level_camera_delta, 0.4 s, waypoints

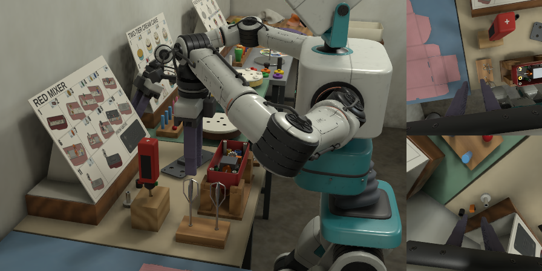R -241 648 1531, -44 86 -24, 47 0 -88, 37. L -15 502 953, 0 100 2, 24 -2 97, 33. Base. Camera 1549, 1 41 91, 100 -1 0

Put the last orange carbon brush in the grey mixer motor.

R482527499499507503495 L495499492498500500497
